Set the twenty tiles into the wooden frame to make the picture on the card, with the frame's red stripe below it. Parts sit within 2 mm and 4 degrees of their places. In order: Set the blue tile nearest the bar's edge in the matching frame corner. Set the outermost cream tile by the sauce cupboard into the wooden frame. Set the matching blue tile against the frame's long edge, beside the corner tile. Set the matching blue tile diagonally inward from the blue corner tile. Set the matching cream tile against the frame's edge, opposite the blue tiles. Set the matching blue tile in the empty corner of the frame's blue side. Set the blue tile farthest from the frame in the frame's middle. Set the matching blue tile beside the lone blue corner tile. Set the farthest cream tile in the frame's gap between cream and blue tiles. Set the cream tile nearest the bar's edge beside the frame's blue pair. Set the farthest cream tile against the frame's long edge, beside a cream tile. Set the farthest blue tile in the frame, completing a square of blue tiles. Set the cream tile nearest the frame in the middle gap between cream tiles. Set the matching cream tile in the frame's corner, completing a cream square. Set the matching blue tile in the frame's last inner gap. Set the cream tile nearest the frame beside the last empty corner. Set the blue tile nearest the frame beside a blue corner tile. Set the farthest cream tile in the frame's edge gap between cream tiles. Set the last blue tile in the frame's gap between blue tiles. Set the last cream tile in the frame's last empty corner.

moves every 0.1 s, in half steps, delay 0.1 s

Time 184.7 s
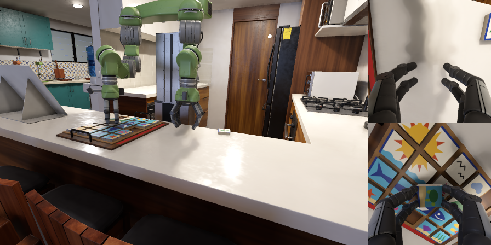C515 R430555457500600502455499589046t519469646i518532647m482532646r482469646e424501533 L511554443499600501596502474053t518535646i518466646m482466646r482534647e509514518

R589496476500420507500 L620498532501494497500
R579498480501428509500 L618502540501492497500
R567498483502440511500 L612502546
R547498488501456509500 L596504547501496497500
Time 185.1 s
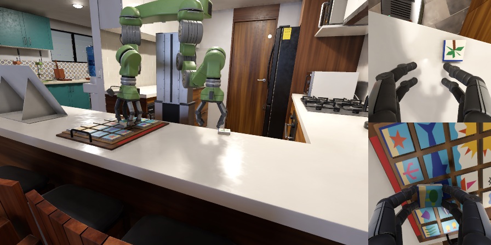C515 R447555452492600502417493555046t519469646i518532647m482532646r482469646e433496527 L535555451499600501598502478053t518535646i518466646m482466646r482534647e513513522

R527498495501472506500 L575502539499496498500
R513500502502486503500 L543502525
R505498501498494501500 L518502510
L504502502
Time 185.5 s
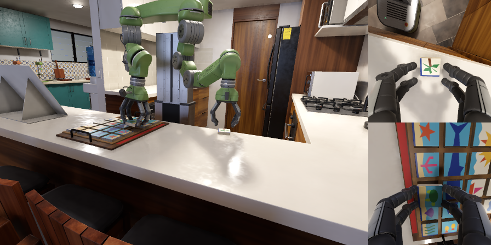C515 R451555451489599502410489543046t519469646i518532647m482532646r482469646e436494525 L546556456499600500598501480053t518535646i518466646m482466646r482534647e514514524

hold
hold
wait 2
R498498504
R496498505 L496498505
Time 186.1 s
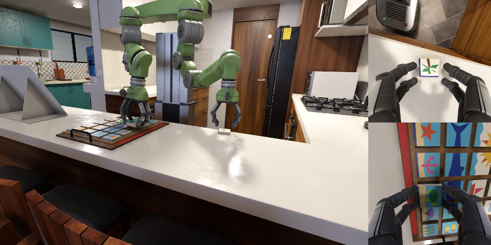C515 R451555451489599501410490543046t519469646i518532647m482532646r482469646e436495525 L546556455499600501598501480053t518535646i518466646m482466646r482534647e514514524

hold
R498498504 L496498505
hold
hold
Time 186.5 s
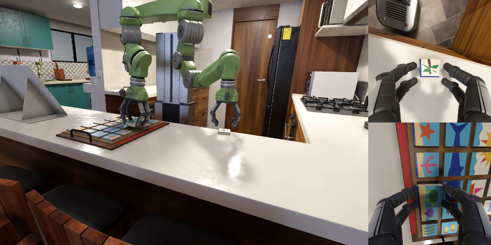C515 R451555451489599501410490543046t519469646i518532647m482532646r482469646e436495526 L546556456499600501598501480053t518535646i518466646m482466646r482534647e514514524

R498506501501500502500e502510492 L500508500t500502500i500497500m500497500r500503500
R499512498e503508489 L502518499500498500500t500503500i500496500m500496500r500504500
R499516498 L500528500
R499512498500502500500 L500528500
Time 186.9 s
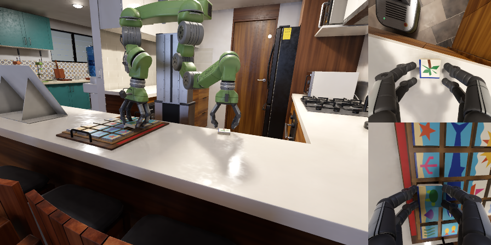C515 R451557451488599502411489543046t519469646i518532647m482532646r482469646e436496524 L546559455499600501598501481057t518537646i518464646m482464646r482537647e514517524

R499514503 L501524502
R500510504 L502516503
R504504507
R507500507
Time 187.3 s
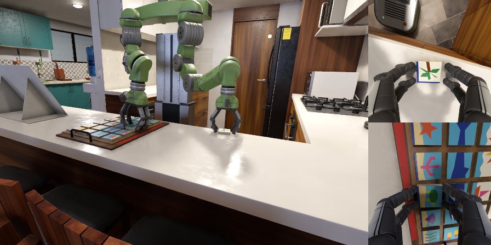C515 R451559450488599502411489544046t519470646i518532647m482532646r482469646e436497524 L546564455499600501598501481059t518538646i518463646m482463646r482538647e514519524

R503502505503500493500
R497504502507500489500
Rt500515496i500475492m500476492r500522494
hold
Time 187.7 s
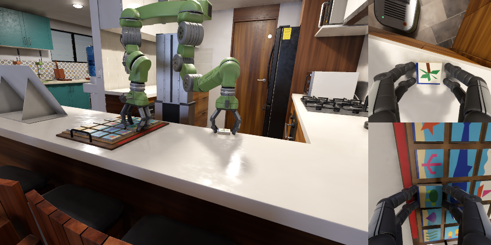C515 R451560451493600505410492544046t519470646i518532647m482532646r482469646e435497523 L546563455499600501598501481059t518538646i518463646m482463646r482538647e514519524

hold
R499500503
hold
R498498501
R497498502499500498500
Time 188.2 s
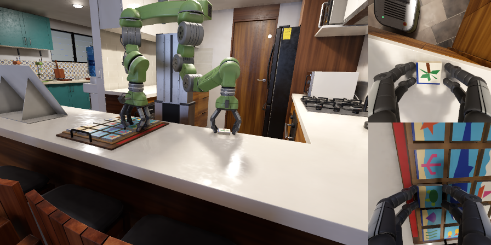C515 R451560451493600505410492544046t519469646i518531646m482531646r482469646e435497523 L546563455499600501598501481059t518538646i518463646m482463646r482538647e514519524

hold
R499500503
hold
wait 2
Rt500508498i500488497m500488497r500511497 L498500504t500495500i500505500m500505500r500495500
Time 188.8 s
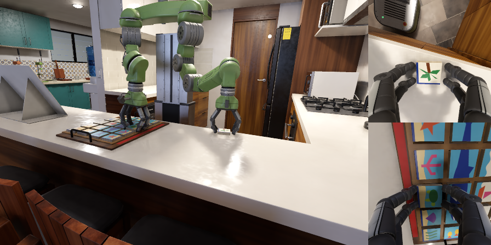C515 R451560451494600505410493544046t519469646i518531646m482531646r482469646e435497523 L546563455499600501598501481059t518538646i518463646m482463646r482538647e514519524

R498500501t500499500i500499500m500499500r500500501
Ri500501500m500501500r500499500 L497498502t500495500r500495500
Rt500498500i500501500m500501500r500498500 Lt500495500i500505500m500505500r500495500
Ri500501500m500501500r500498500 Lt500499500i500501500m500501500r500499500
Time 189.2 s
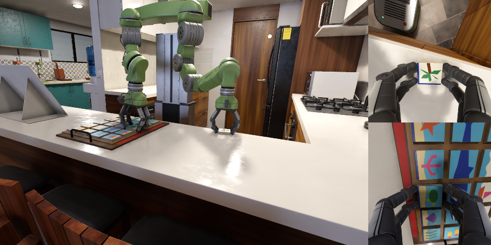C515 R451560451494600505410493544051t519467646i518534646m482534646r482468646e435497523 L546564455499600501598501481050t518533647i518467646m482467646r482533647e514519524

R499498503t500499500 L499496503t500494499i500510499m500509499r500491498
R499492503 L499488503t500488497i500519496m500519496r500482496
R498484504r500498500 L498478501t500483495i500524493m500524493r500476493
R489470509 L493462500500502500500
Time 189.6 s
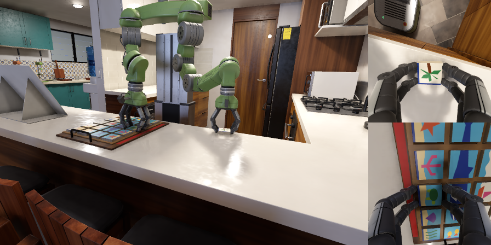C515 R451559451494600505410493544052t519466646i518534646m482534646r482467646e435496523 L546562455499600501598501481047t518531646i518469646m482469646r482531646e514518524

R477464516t500499500r500499500 L486452497500504500500t500484496
R458470528498502497500 L466462490500510500500
R442482535496504493500 L444480481500518500500
R430488543498504492500 L420492472500526500500
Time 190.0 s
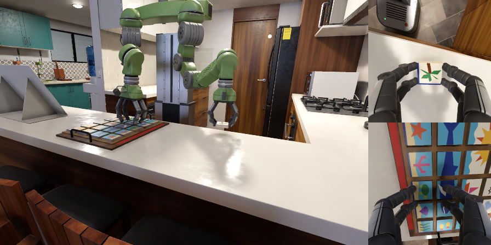C515 R444553455497600502411496545053t519466646i518534646m482534646r482466646e430497529 L540555452500600501596501474046t518531646i518469646m482469646r482531646e513514523

R428490547498504492500 L405494467500530500500
R429490545 L395496470500534500500
R428490544501504497500 L391496475500538500500
R427490542 L393496481499538503500
